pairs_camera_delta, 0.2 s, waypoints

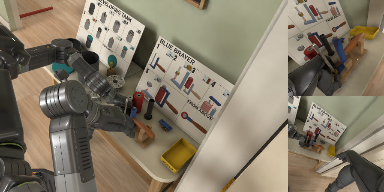R -102 104 687, -15 68 72, 88 -25 41, 96, tips 15 -12 123, 21 106 124, 4 106 125, -13 107 122, -28 104 102. L -88 106 1105, -3 87 49, -92 17 -35, 5, tips 18 -33 106, 18 -60 108, 6 -44 68, -10 -42 60, -21 -40 54. Base. Camera 887, 15 -68 -72

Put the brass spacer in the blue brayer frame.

R: position x=+0 y=+0 z=+0 rotation rx=-0.2 ry=-0.1 rz=+0.0 thumb thumb_x=+0 thumb_y=+0 thumb_z=+0 index index_x=+0 index_y=+0 index_z=+0 middle middle_x=+0 middle_y=+0 middle_z=+0 ring ring_x=+0 ring_y=+0 ring_z=+0 | L: position x=+1 y=-2 z=-2 rotation rx=-0.6 ry=+0.1 rz=-0.2 grip=+2 thumb thumb_x=+0 thumb_y=+2 thumb_z=+0 index index_x=+0 index_y=-1 index_z=+0 middle middle_x=+0 middle_y=+0 middle_z=+0 ring ring_x=+0 ring_y=+0 ring_z=+0 little little_x=+1 little_y=-1 little_z=-1 | base forward=+0 left=+0 turn_left=+0.0
